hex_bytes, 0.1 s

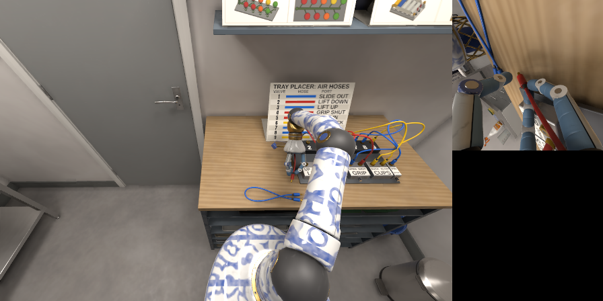R 310 708 468, 0 76 -64, 73 44 53, 22, tips 0 -36 146, 7 4 147, -10 8 147. Base. Head 0 50. Camera 737, 0 77 64, 100 0 0

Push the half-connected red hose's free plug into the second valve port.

800800800800800800D88800800800800800800800800800800800800800800
